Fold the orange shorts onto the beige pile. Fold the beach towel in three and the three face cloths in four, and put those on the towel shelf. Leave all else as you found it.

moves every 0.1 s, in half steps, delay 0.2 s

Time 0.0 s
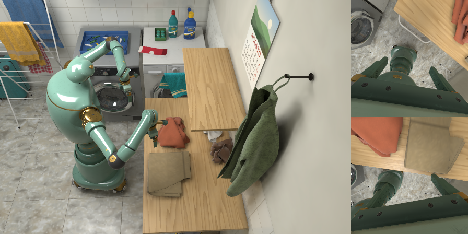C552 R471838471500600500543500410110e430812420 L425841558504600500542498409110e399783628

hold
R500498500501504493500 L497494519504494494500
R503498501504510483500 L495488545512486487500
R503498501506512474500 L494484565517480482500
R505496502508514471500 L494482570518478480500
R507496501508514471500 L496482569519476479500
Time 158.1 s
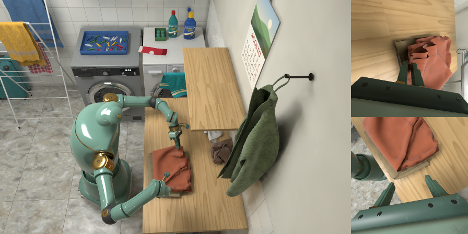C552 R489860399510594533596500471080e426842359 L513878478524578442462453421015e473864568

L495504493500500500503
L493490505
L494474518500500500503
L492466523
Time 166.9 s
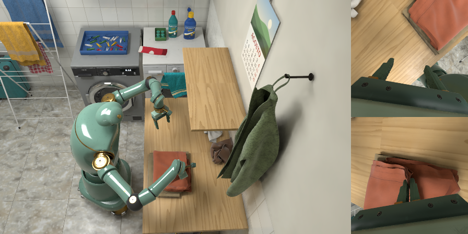C552 R520882440517592534546523414005e455843376 L486855509516596476421498439080e467832584

R499498492500500500504
R496480491
R494460490500500500504
R493452488
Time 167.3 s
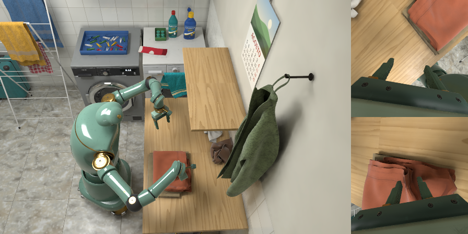C552 R520883438517592534546523414040e454844375 L486855509516596476421498439080e467832584

R493454488500500500503 L498500501499496498505
R488464492498500501500 L499500507498484496500
R481474497494500500504 L498498516499472492503
R476480499492502501500 L498496520498466490500e488488518
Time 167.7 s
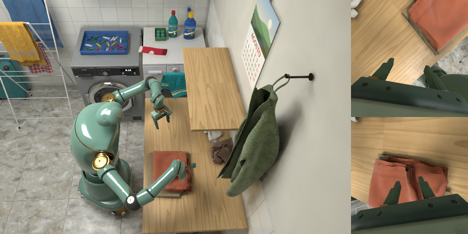C552 R519873436517592534546523414047e453839375 L486856509517596476422498437085e466832585

R476480499492502501503 L496496521498464490500
R476480499494502502500 L498498520499464492500
R478480500494502502503 L498500520499464492504
R478480500492500501500 L498500520498464490500
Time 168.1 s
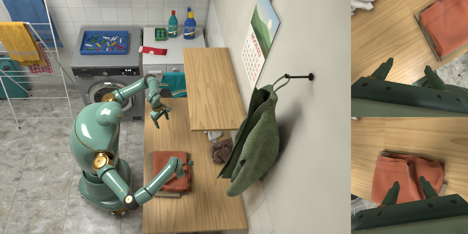C552 R515869435517594530545519413054e452837374 L486855512528594480438502422083e464830588

R477478501492500501503 L496498521498464490500
R475478502493502503500 L496496521499464492500
R477478501493502503504 L498498520499466492504
R477478501492502501500 L497498519499466492500
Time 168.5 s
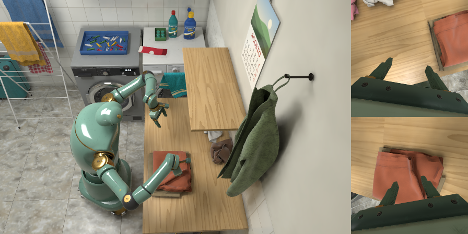C552 R510865435516596525544515411060e451834374 L486856516538592488461504408087e460824591

R475478502492502501503 L496498521498464490500e486474502
R473478502494500502500 L494498522500464489500e485472500
R477478501494500502503 L494500522501464491503e486472497
R477480501493502503500 L496500521499464492500
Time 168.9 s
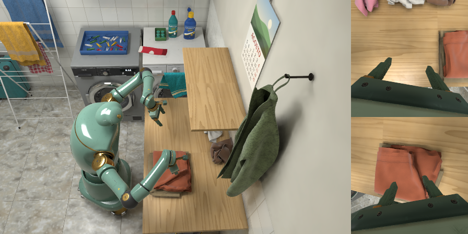C552 R505861435515597519542511410067e449830375 L486856520546589498487505401091e457818592

R477478501492502501504 L496498521498466490500
R476478499492502501500 L494496522498466490500
R476478499492502501503 L494496522499464492504
R476478499493500503500 L494498522499464492500
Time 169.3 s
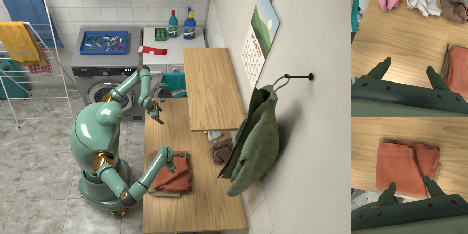C552 R500856435514598514541507409074e448826375 L486856524551585510513504401094e453812591

R476478499494500502503 L494500522499464492500
R476478499494502502500 L494498522498464490500
R478480500492502501500 L493498520499468492500
R486486502 L495498513500480496500
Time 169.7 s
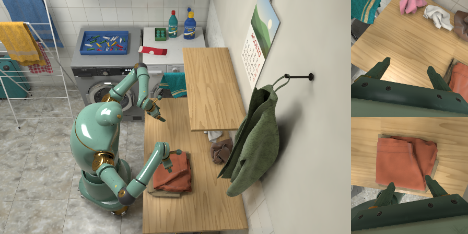C552 R495852435513599509540503409080e446822376 L485856529552582523540501408098e449805589

R494496500 L498498505499492498505
hold
L497500499500500500497
hold
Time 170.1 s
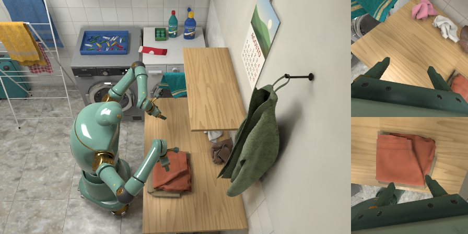C552 R492849435513599505540499408080e445819377 L485855531551580531554498416103e446801587

hold
L500498500
hold
hold
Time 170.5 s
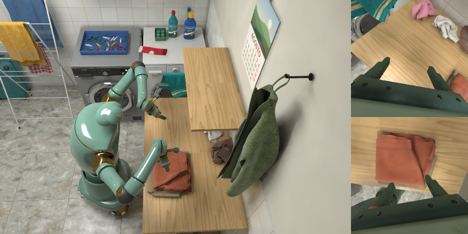C552 R492849434513599505540500408080e445819377 L485856531551580531554499416100e446800587

B500501500
B499507500
B496518500
L498500505 B493531500
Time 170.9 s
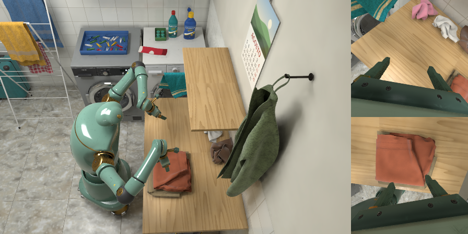C552 R492850434513599505540500408080e445819377 L485855531551580531554499416100e446800587

B490541501
B489548501
B489551500
B489551500
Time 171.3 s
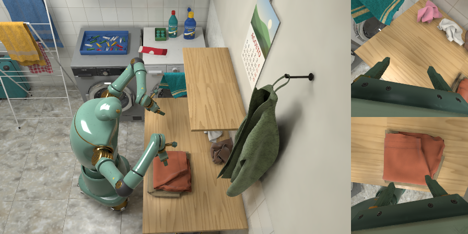C552 R489850446513599505540500408080e442819389 L482856543551580531554499416100e443800599

B490545500
B492536501
B494524501
hold
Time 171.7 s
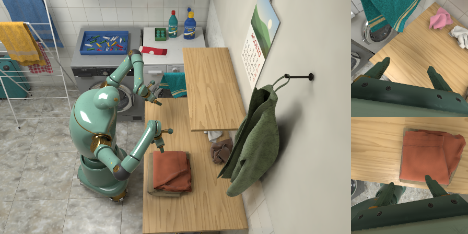C552 R483849469513599505540499408080e436819412 L475856566551580531554498416100e436801623

hold
hold
hold
hold
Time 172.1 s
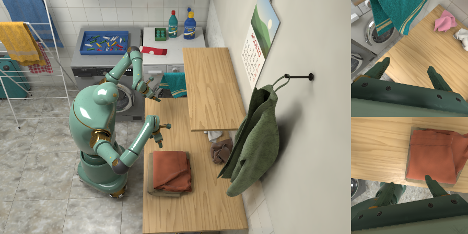C552 R482849473513599505540499408080e435819415 L474856570551580531554498416100e435801626

R498498501
hold
hold
hold
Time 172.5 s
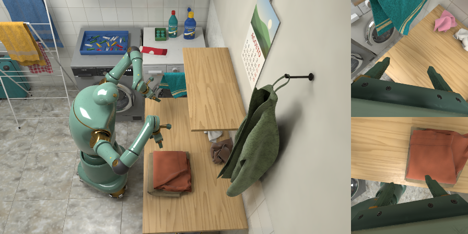C552 R482849473513599505540500408080e435819415 L474856570551580531554499416100e435801626

L498498501
R497490499e496490500 L497490499e485478495
R496476500e490474502 L496478500e468452490
R494462500e486458503 L494462500499500498500e458434487
R494452500499500498500e484450504 L494452500e457428485
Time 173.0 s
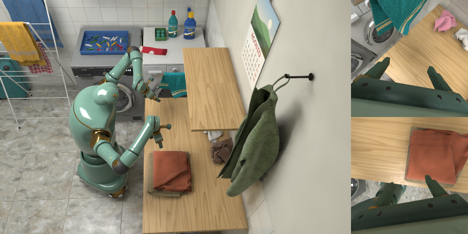C552 R482849473513599505540500408080e435818415 L474855570551580531554499416100e434799625

R496446502e483444507 L497444499e457428485
R498444501e484444509 L497442499e462434486
R500450500e486450508 L498450501e469444489
R500456500e487454505 L498456501e477450490
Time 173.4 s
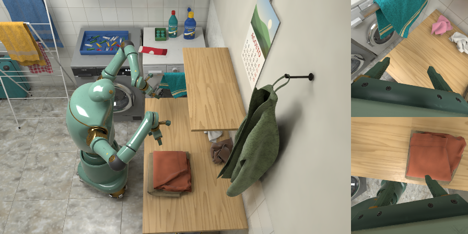C552 R481839473514599505540499408080e432807416 L473845570551580531554498416100e425784622

R500458500e489456505 L500458500e481452491
R500458500e489456505 L500458500e481450491
R498458501e489456505 L498458501e483450490
R498456501e489454505 L498456501e483450490
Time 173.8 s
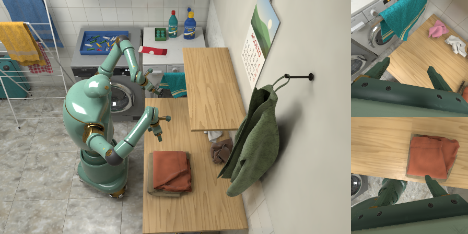C552 R481829473513599505540499408080e429797418 L473835570551580531554498416100e419773620

R500454500e490452506 L500454500e480448489
R500458500e492454506 L500458500e482450488
R502458499e492456508 L500458500e484450487
R502462499e493458505 L502462499e487452488
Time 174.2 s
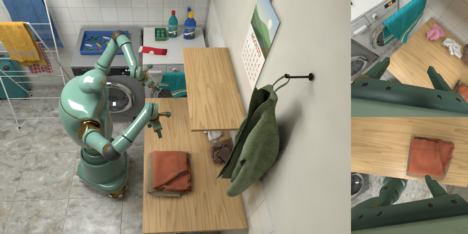C552 R481819473513599505540499408080e427784420 L473825570551580531554498416100e414759617

R502472499e494462502 L503470501e490454487
R501486502e496478502 Le493470488
R500496500501500502500 L500496500
hold
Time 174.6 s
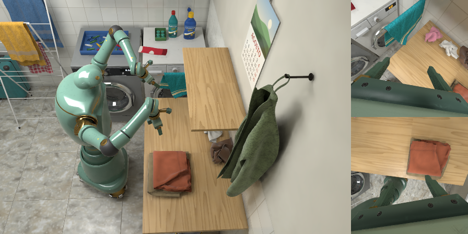C552 R482812473513599505540499408080e426777421 L474818570551580531554498416100e412750614

L500496500500500500500
R498496501
hold
R496506510504496494500 L502518506502504499492e514514514
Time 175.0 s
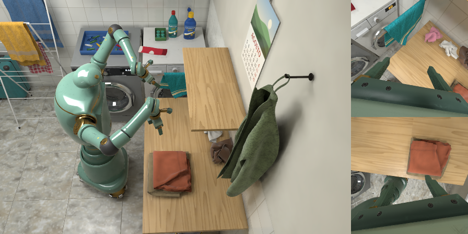C552 R482812473512599505540500408080e426777421 L474818570551580531554498416100e412750614

R490518528509486485500 L508552514503510497500e543546541
R484528541514480481500 L511576521502516495491e553566554
R481530544515478479500 L510582524501518493500e541562548
R479530543515476479500 L507580521501518493492
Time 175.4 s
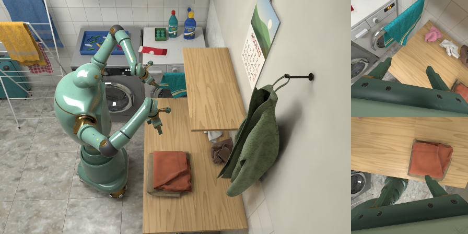C552 R481814475517598509544501410080e425779419 L475823571553579531551499414092e416754618

R476532542515476479500 L504582520504518494500
R477532544515476479500 L504582520504518494492
R479530543515478479500 L505582522501518493500
R479528543518478480500 L504582520501516493492
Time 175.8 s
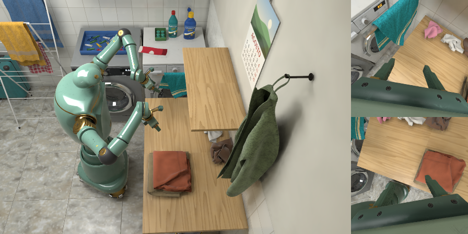C552 R477821485529593523559502419080e424788413 L476841576560576525540499408075e424766626

R477528544518476480500 L506584519502518495500e526592541
R481522534513480484500 L500576526503518490497e512618566
R490512517e496510495 L486558545504516483500e485616580
Re497504497 L471544555504514479497e459606584
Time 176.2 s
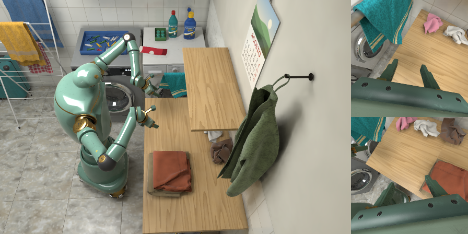C552 R472827494537584539572500430080e422796409 L477859580566573518527499404059e429781634

R496498502502500499500 L465540558503514477500e438602586
L466538555503514477496e421600580
L468538554503514477500e408588570
L474528563503512477500e390566565
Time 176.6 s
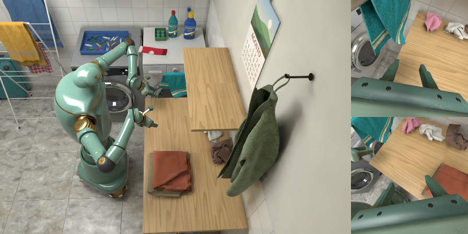C552 R471829497539582543575500433080e421798408 L473870590576563512516499401053e422804651

L481516581502510478500e367540561
L486506592502508478496e359516551
L486506597502506478500
L487506574501506482500
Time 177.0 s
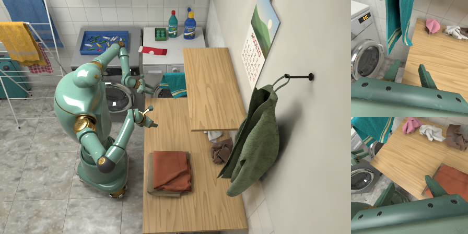C552 R471829497539581543575500433080e421798407 L467877604586550506508499400049e398818665

L494504537
hold
hold
hold
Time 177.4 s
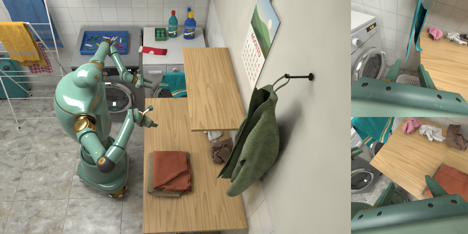C552 R471829497539581543574500433080e421798407 L465878619592540503504499400045e378818670

L519506503
L538516504
R502500499 L547522504
L546520507
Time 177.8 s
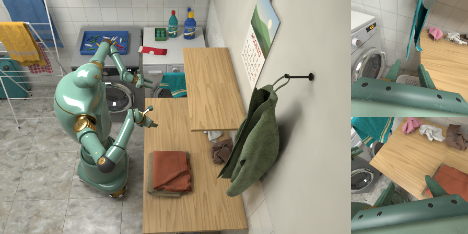C552 R471829497539581543575500433080e421798408 L466879620592540503504500400045e379819669

L546518507
L545520505500500500503
L546522507
L542520509500500500495
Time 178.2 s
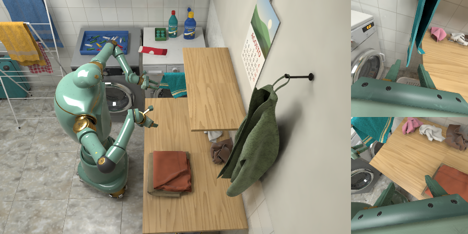C552 R471829497539581543574500433080e421798408 L477883621592540503504499400045e388820668

L525512507
hold
hold
L499498498500500500486
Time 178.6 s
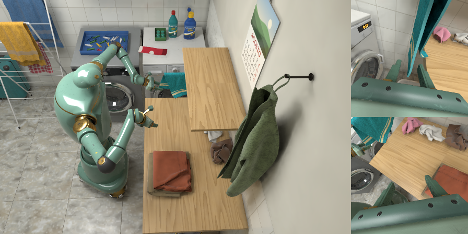C552 R472829497539581543574500433080e421798408 L485888622592540503504499400043e395822666

L500498500
hold
hold
L499498498500500500485
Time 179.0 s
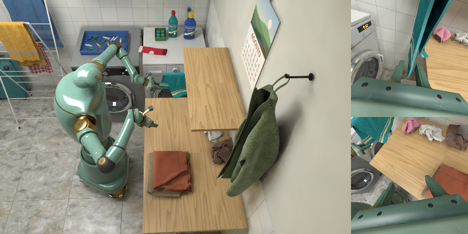C552 R471829497539581543574500433080e421798408 L485888622592540503504499400029e395822666

hold
L500500500
L498500501500500500485
hold
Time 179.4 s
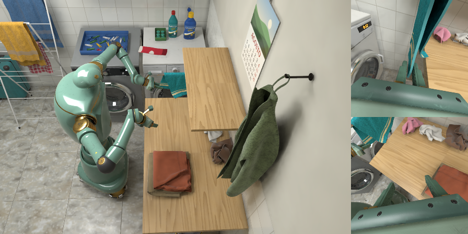C552 R471829497539581543574500433080e421798408 L485887622592540503504499400014e395822666

hold
hold
L476482499500500506500
L454466499501500513500
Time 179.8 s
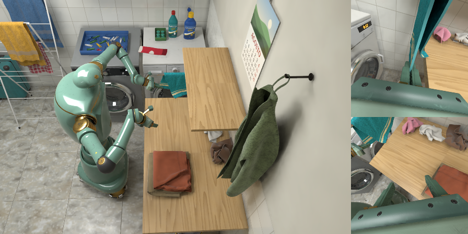C552 R471829497539581543574500433080e421798408 L485888622592540503504499400003e395822666

L442460502500500515500
L441460505500500515500
L444460506500500515500
L446458505498500516500
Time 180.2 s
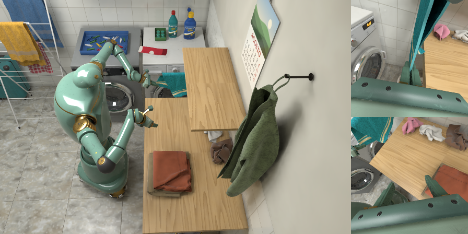C552 R471829497539581543575500433080e421798408 L475881623588548503504500400003e387819668

L460452501498502516500
L477448497500504515500
L484446493501504517500
L486446493501504517500
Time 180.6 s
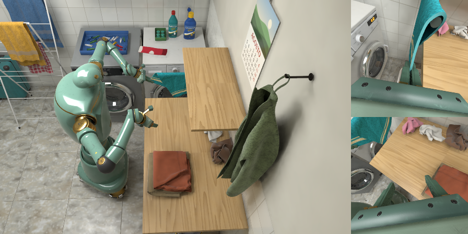C552 R471829497539581543575500433080e421798408 L466871623582557502503499400003e372816670

L485446495500506515500
L483444496500506515500
L483446496501504517500
L485446495501504517500
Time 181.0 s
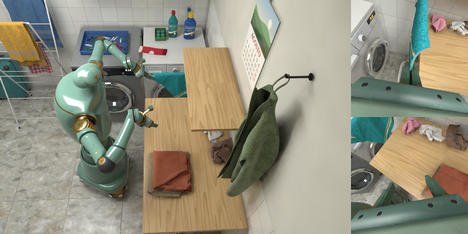C552 R471829497539581543574500433080e421798408 L462860622575566499499499400003e369815670

L487446495501506517500
L487444495500506515500
L494442485500506511500
L502438478500508506500
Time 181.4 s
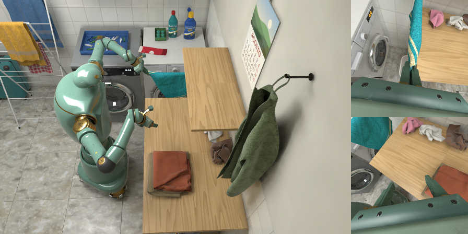C552 R471829497539581543574500433080e421798408 L458848621566575496496499400003e369813670

L508436471502510504500
L506436472501510502500
Re498500501 L506436472501510502500e538468493
Re498500501 L506436474501510502500e536464492
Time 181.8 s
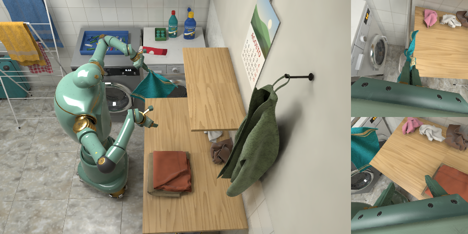C552 R471829497539581543574500433080e421798408 L459836616562578493490499401003e376810670

L506438472501510502500e536462487
L503440471499510503500e536468487
L506438472499510503500e535466486
R498498501500500500503 L505438470501510502500
